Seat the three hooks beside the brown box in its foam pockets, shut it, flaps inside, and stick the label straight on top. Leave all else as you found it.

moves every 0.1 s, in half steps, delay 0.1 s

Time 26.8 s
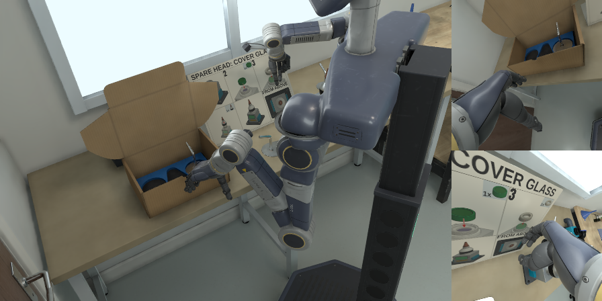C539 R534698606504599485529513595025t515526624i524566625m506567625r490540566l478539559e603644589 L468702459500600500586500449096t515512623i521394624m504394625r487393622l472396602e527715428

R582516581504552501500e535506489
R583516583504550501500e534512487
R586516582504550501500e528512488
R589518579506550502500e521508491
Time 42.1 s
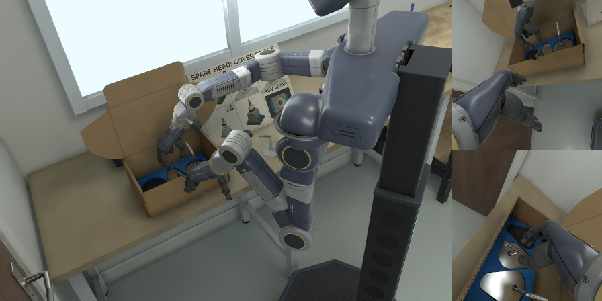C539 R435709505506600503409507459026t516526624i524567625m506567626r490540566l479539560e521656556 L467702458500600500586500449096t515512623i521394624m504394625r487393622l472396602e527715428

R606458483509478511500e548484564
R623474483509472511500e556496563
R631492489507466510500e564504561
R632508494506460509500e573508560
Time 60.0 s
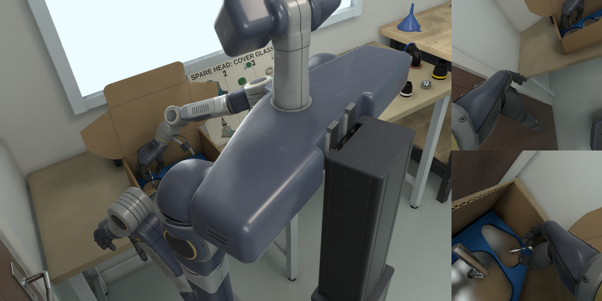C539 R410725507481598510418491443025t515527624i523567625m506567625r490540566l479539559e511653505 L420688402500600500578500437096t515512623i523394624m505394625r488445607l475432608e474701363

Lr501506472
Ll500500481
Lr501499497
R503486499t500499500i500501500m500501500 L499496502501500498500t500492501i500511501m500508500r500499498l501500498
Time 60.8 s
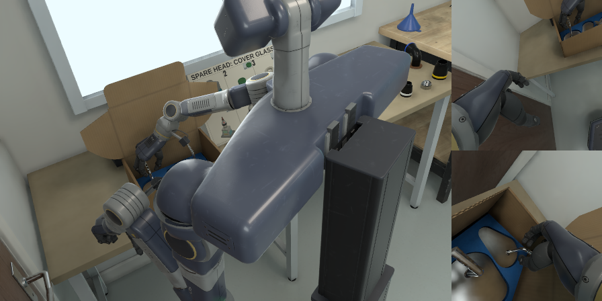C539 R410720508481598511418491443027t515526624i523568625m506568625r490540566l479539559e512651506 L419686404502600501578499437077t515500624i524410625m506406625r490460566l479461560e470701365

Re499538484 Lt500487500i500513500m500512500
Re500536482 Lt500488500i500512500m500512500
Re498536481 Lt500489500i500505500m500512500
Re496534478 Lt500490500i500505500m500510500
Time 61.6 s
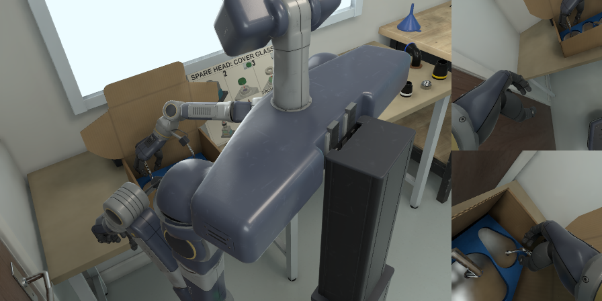C539 R410719507481598510418490443027t515526624i523568625m506568625r490540566l479539559e513666499 L419686404502600501578499437036t515480624i524429625m506428625r490460566l479461560e469701366

Re487526473 Lt500498500i500501500m500501500r499500500l500500499
R501494498t500497500i500503500m500503500e486520475 L500498500i500499500m501499500r500500501
R503480499e492508489 L496492507504500497500r500500501l500500501
R504464497 L494482517506500496500
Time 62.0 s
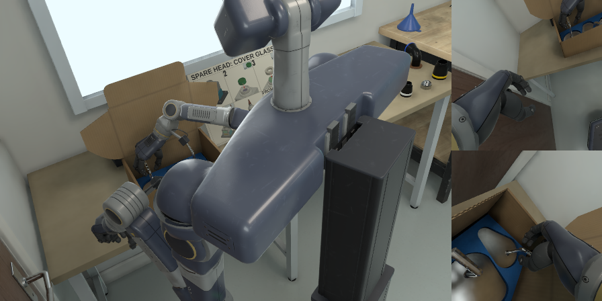C539 R410719507481598510418490443030t515525624i523569625m506569625r490540566l479539559e511671493 L419686405503600501578499437031t515476624i524430625m506430625r490460566l479461559e469701366

R502454501 L491478522507500495500e444492500
R506452501498504499500 L489478526506500492500e423486471
R522452500496514498500 L484478528506498492500e414478462
R534450504497522496500 L483474534509498491500e422474478
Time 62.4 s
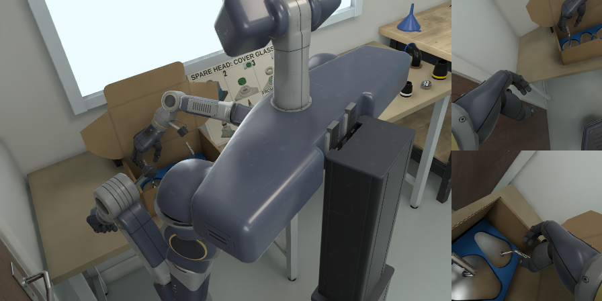C539 R411709508482598510417490445033t515523624i523571625m506571625r490540566l479539559e512670495 L416682410507600506578498437033t515477624i524429625m507429625r490460566l478461560e458699365

R546456506496530495500 L479470545513498489500e435472500
R562466511491542495500 L471470561518496487500e449474516
R575478516488550494500 L465480572523492490500e471486521
R579484518486552493500 L462496573526488493500
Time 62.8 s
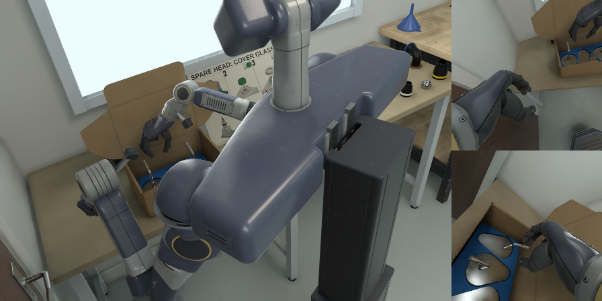C539 R423701510488599510405491470033t515523624i523571625m506571625r490540566l479539559e522674496 L410676422516597517579498439033t515477624i524429625m507429625r490460566l478461560e443693364

R578488520483552494500 L462514570528486499500
R576490519481550497500 L462530566530484502500
R575490521480550499500 L462540561529484504500
R573490524479550501500 L461546559529486504500
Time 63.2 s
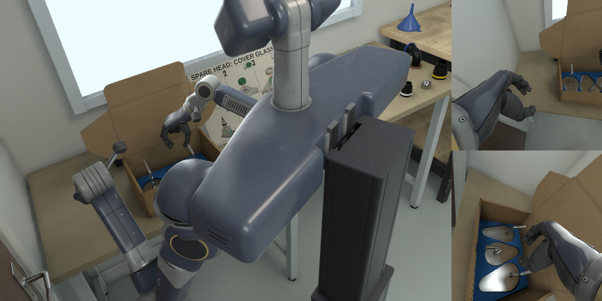C539 R440698514492600500401492510033t515523624i523571625m506571625r490540566l479539559e534682492 L402680439515591538585508448033t515477624i524429625m507429625r490460566l478461560e446694366

R571490528478550504500 L460548560529488504500
R569488531476548508500 L457546561529492501500
R566482534477546510500 L455538562529498497500
R562480537477546513500 L454530564530506493500
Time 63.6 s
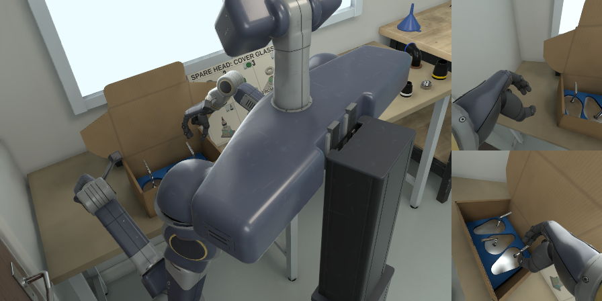C539 R455695520485598487412493547033t515523624i523571625m506571625r490540566l479539559e543688484 L392689454512581557588517456033t515477624i524429625m507429625r490460566l478461560e453697366

R561478538476544517500 L450518567528510490500
R558474541476542521500 L446506566525512486500
R555470546476542524500 L446492566522514484500
R552468552478542525500e514504489 L444480566518514482500
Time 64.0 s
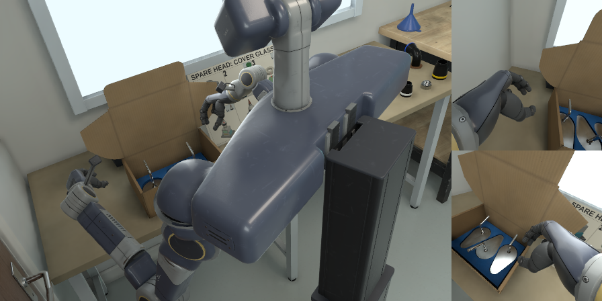C539 R467690529464591478434493575033t515523624i523571625m506571625r490540566l479539559e547692478 L381691470526567570586517452033t515477624i524429625m507429625r490460566l478461560e445694370

R550464555479542527500e514502494 L447470563514514482500
R550460560481542528500 L450458558510510485500
R546458564482540531500 L452450554505506487500
R543454569485540533500 L456446551500502487500
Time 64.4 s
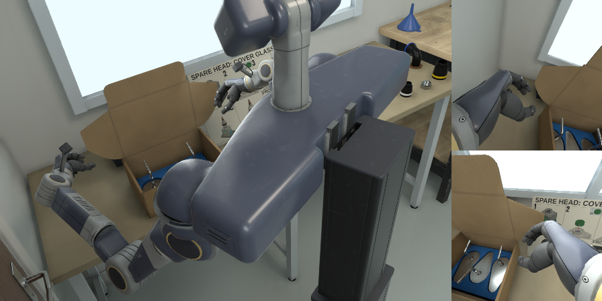C539 R477681542439577480463495593033t515523624i523571625m506571625r490540566l479539559e549693476 L370684484541556572583510446033t515477624i524429625m507429625r490460566l478461560e429681380

R536456570488538532500 L463448546499500488500
R524462566489536530500 L470454536497498492500
R510470555492530525500 L481466528496498494500
R495486536496520516500 L491478522497498496500
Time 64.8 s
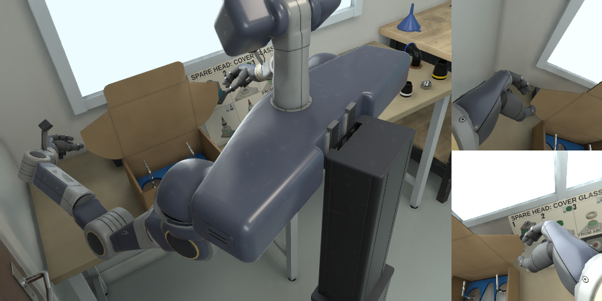C539 R483672558419558493491499600033t515523624i523571625m506571625r490540566l479539559e549692477 L362673493546553572584502445033t515477624i524429625m507429625r490460566l478461560e420665391

R487498516498510508500 L499490515
R493500505 L502496505
hold
R500498496502500501500 L502496496500500500500
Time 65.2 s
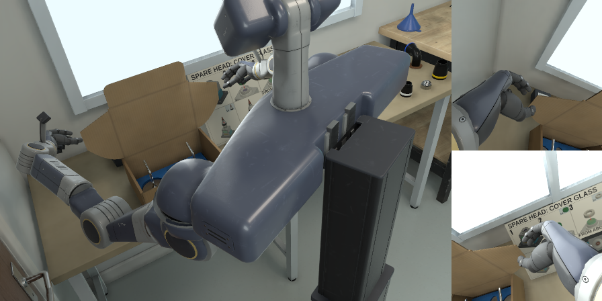C539 R481671563416554498498501600033t515523624i523571625m506571625r490540566l479539559e547692478 L361672497546553571584500446033t515477624i524429625m507429625r490460566l478461560e418659395

hold
hold
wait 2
L501498494
R500500496
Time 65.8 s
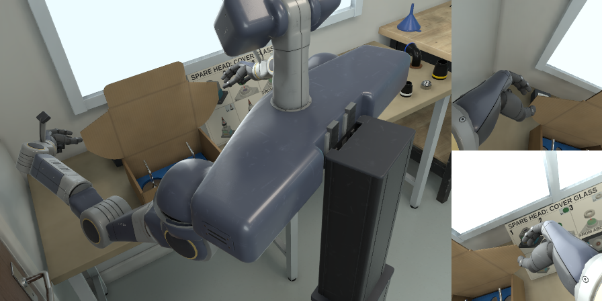C539 R481671563415553498498500600033t515523624i523571625m506571625r490540566l479539559e547692478 L361671497546553571584500446033t515477624i524429625m507429625r490460566l478461560e418659395

L503498495
hold
hold
R488506501 L510506507
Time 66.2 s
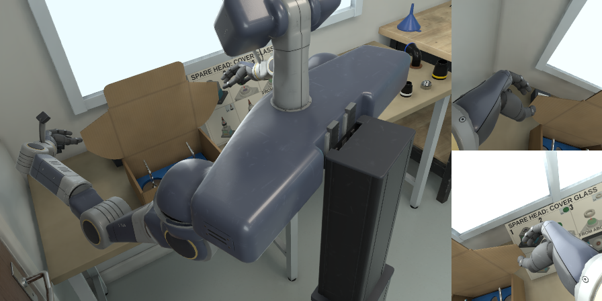C539 R481672562415553498498500600033t515523624i523571625m506571625r490540566l479539559e547692478 L361671496546553571584500446033t515477624i524429625m507429625r490460566l478461560e418659395

R476514503 L518514518
R467518503 L521522524
R466520500 L522522527500498500500
R467520499 L522520527
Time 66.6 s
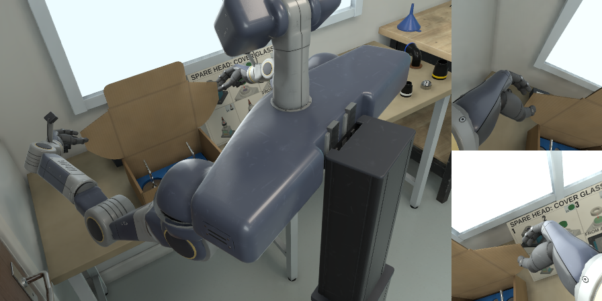C539 R475675563416553498498500600033t515523624i523571625m506571625r490540566l479539559e546692478 L365675501546553571584500446033t515477624i524429625m507429625r490460566l478461560e420660397

R472516497 L517516520
R485508494 L511506510
R496500495
hold
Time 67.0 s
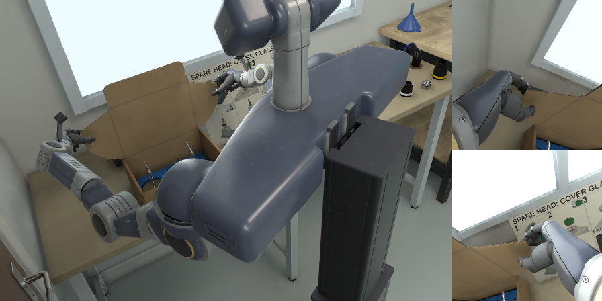C539 R470678563416553498498500600033t515523624i523571625m506571625r490540566l479539559e544693477 L368678505546553571584500446033t515477624i524429625m507429625r490460566l478461560e422660399

Rt500504500i500496500m500495500 Lt500495500i500504500m500504500
Rt500505500 Lt500494500i500505500m500505500
Ri500495500m500495500
Rt500504500i500495500m500494500 Lt500495500i500505500m500505500
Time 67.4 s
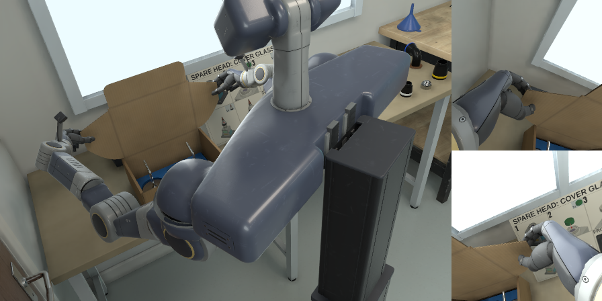C539 R470678563416553498498500600026t515526624i523567625m506567626r490540566l479539559e544692477 L368678505545553571584500446025t515473624i524433625m507433625r490460566l478461560e422660399

Rt500503500i500495500m500495500 Lt500496500i500505500m500505500
Rt500503500i500495500m500494500 Lt500496500i500505500m500505500
Rt500503500i500495500m500494500 Lt500496500i500505500m500505500
Rt500503500i500495500m500494500 Lt500496500i500505500m500505500
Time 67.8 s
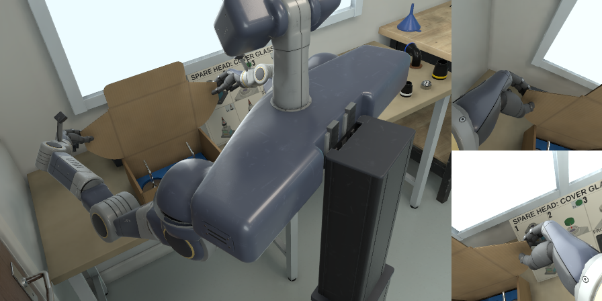C539 R470678563415553498498500600016t515530624i523562625m506560626r490540566l479539559e544692477 L367678505545553571584500446014t515468624i524438625m507438625r490460566l478461560e422660399

Rt500503500i500495500m500494500 Lt500496500i500505500m500505500
Rt500504500i500495500m500494499 Lt500495500i500505500m500505500
Rt500504500i500495500m500494499 Lt500495500i500505500m500505500
Rt499504500i500495500m500498499 Lt500499500i500505500m499500500
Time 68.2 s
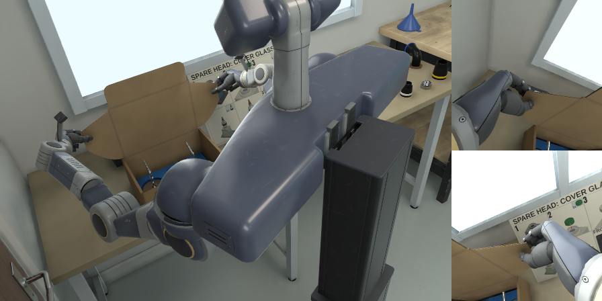C539 R470678563415553498498500600006t515533624i523556626m507554626r490540566l479539559e544692477 L367678505545553571584500446005t515464625i524444626m507443626r490460566l478461560e422660399

Rt500505499i500497499m499497499 Lt500494498i499503499m499504498
Rt502518493i498493496m499491495r500500498l500500499 Lt502481492i498508496m499510494r500500497l500499498
Rt504529486i497488493m498484491r500500497l500500497 L502500496t504469485i497512493m499516491l501500497
Rt504531484i497488493m498482489 Lt505467483i497514493m499517490r500500497l501499497
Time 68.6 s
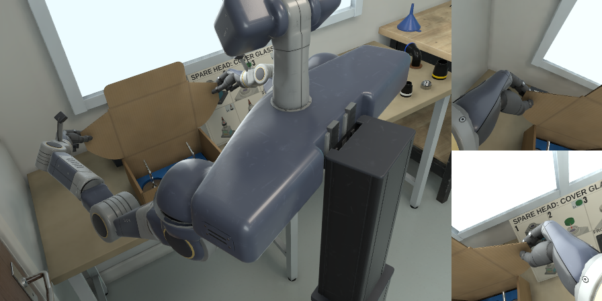C539 R470678563415553498498500600000t515537624i523550624m507553626r490540565l479539559e544692477 L368678505546553571584500446000t515461624i523448625m507444625r490460565l478461559e422660399

Ri497487494m497481489r500500497 Lt504469484r500500497l501499498
Rt504529486r500500497l501501498 Lm497517491r500500497l501500498
Rt504528486l501501498 Lr500500497l500500498
Ri499486493r500500497l501501498 Lt506469484r500500497l500500498
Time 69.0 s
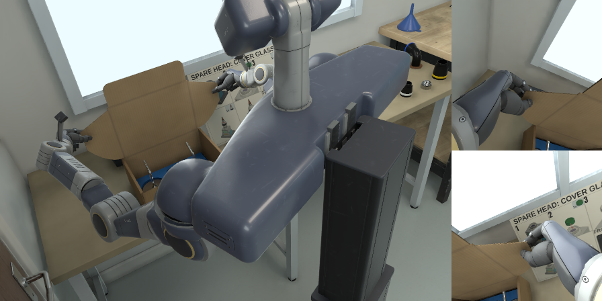C539 R470678563415553498497500600000t515539623i520550624m507552625r490540561l479540555e544692477 L368678505546553571584500446000t514460623i525449624m505445625r490460561l479460555e422660399

Rl500500498
R505500496499502502500r500501497l500500498 L501498494500498500500r500499497l500499498
R508500484499510502500 L509498482500488500500
R514498469500522500500t504529486i498487494r500501498l500501498 L520498470500478500500
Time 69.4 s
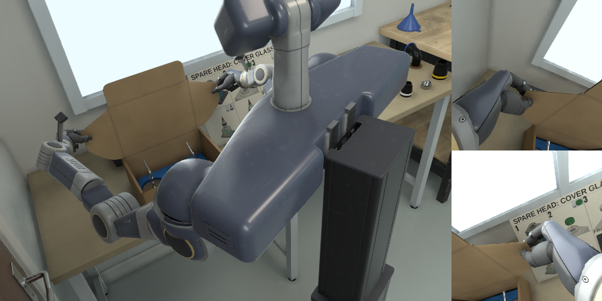C539 R470678563415553499499500600000t515538623i521550624m507552625r490541558l479540553e544693477 L368678505545553572585500447000t516460623i526449624m508445625r490459558l479459553e422661399

R514498451501530498500 L534498461500470500500r500499499l500499498
R511498440500536500500 L545498460500466500500
R502500436500538500500i502486493r500501499 L556496466501464498500
R492498433500538500500 L563494474503462499500m496517490r499499499
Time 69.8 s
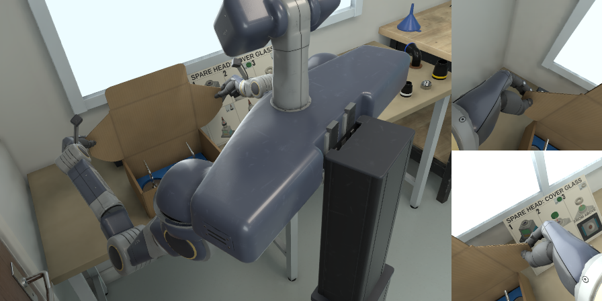C539 R473678553418553520523500597000t513538623i518550624m507552625r490541557l478541551e543698464 L374679497526554580595500469000t515459623i526449624m508445625r490458557l478458551e429677389

R483498433497536501500 L569494484502462501500
R477500436497536501500 L569496493500464500500t505470484i494514492r499499499
R468500441500538500500 L569496502500464500500m497514492
R461500444500538500500e478494525 L568496508500462500500
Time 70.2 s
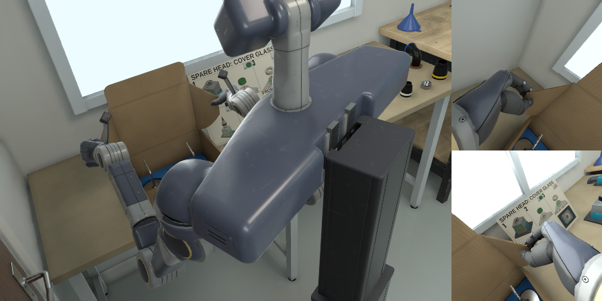C539 R470678541427553542550501587000t515538623i519549623m507550624r490542556l478541551e541700454 L387678493502553585600500498000t517460624i527449624m508448624r490458556l478458551e443688387

R454500449500538500500 L567496514500462500500
R450500456500536500500 L566498520500464500500
R456504459500530500500t503531485m498486492r499501499 L558502519499470502500t504467483i492515493m502510495
R468510461500522500500 L549508510499480502500
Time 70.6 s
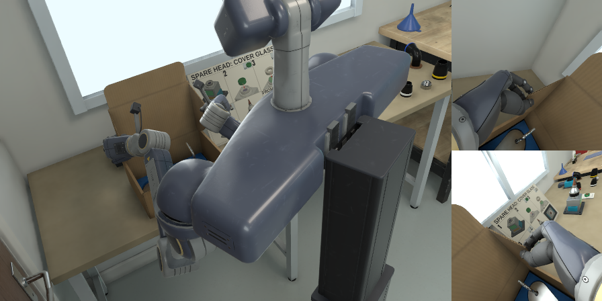C539 R462678532441552562572500569000t516537624i519549623m507549624r490542556l478541551e534698461 L399679496478553582596499527000t518461624i528448624m503451622r490457556l478458551e452689393

R492524460498510499500 L539520491500492500500t502467482i492517492
R512536459498500499500 L528532472
R523544460498494499500 L522542462498506499500
R525548465498490499500 L517546464498510499500
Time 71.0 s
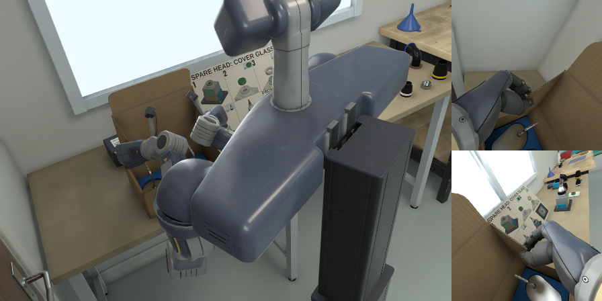C539 R462683525446552566578500563000t516537624i519549623m506549624r490543556l478541551e532698460 L404684492471552580594500534000t516460624i522447624m504449624r490457556l478458551e457691392

R524552472496490498500t501532484m499487491 L512550468498510499500
R520554474496490498500 L508554471496510498500t503468483i497517492m501511493
R517552480496492498500 L506550476496508498500
R512546486496492498500m500489493 L504544484496506498500
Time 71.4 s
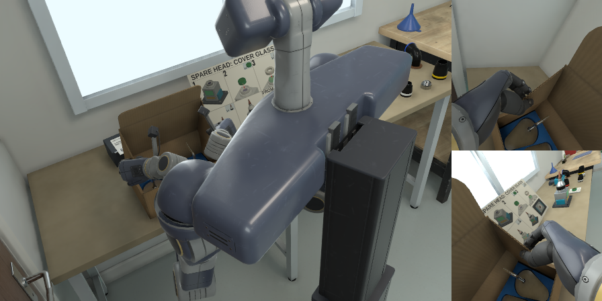C539 R468693520442552563574500567000t516537624i519549623m505548624r490543556l478541551e542701448 L406694484476552582596500528000t517461624i525448624m504450624r490457556l478458551e461697381

R506530492 L505526496t500467483m501508495
R502516496
Rt500532484 Lt499467482i491517491
Lm500507496
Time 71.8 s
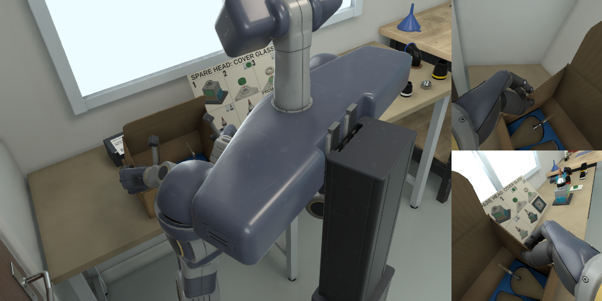C539 R469697518441552562573500569000t516537624i519549623m504548624r490543556l478541551e546701442 L406698482477552582596499527000t519462624i528449624m505451623r490457556l478458551e463698377

Lt498474488i493514493m500505497
Lt501491497i500506498m500503499
Rt499532484m501490494 Lt502501500i503500500m500500499
Lt501502500i502498500m500498500
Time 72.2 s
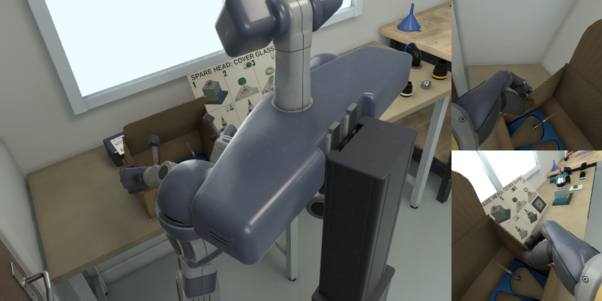C539 R469697518441552562573500569000t515537624i519549623m504548624r490543556l478541551e546701442 L406698483477552582596500527000t518463624i526448624m506450623r490457556l478458551e463698377

Lt500503500i502496500m500496500
Lt500503500i502496500m500495501
Lt498510500i500487501m500487502r500500503l500502504
Rt498532484m501491495 Lt497508500i498485501m500488502r500501504l500501503
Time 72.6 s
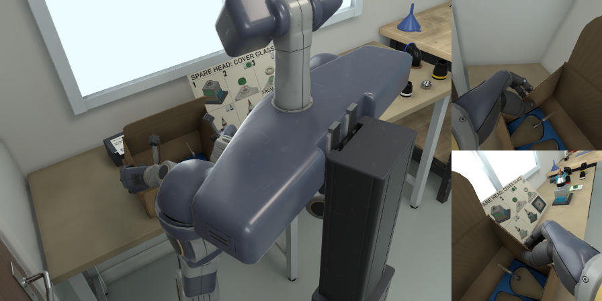C539 R469697519441552562573500569000t515537624i519549623m504548624r490543556l478541551e546701442 L407698483478553582596500526006t519466624i528444624m506446624r490457556l478458551e463698377

Li497486501m500490501r500502507l501502506
Li496496501r500501504
L503500495t499502500i497499500m501496500r500499504l500500503
L508496480i498502500r500500502l500500502
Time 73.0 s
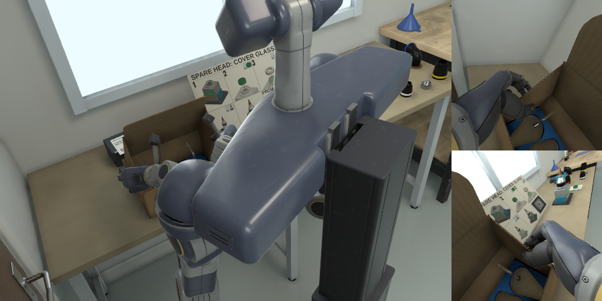C539 R469697519441552562573500569000t514537624i519550623m502548624r490543556l478541551e546701442 L407698483478553582597500526026t516473624i525430626m506434625r490459563l479461557e463698377

L515492463r500500502
Rt497531484m503492495 L513488448l501501502
L507484443500502500500t500504500i500496500m500496500r500501501
L495470457496512503500t500513500i500488500m500488500r500501501
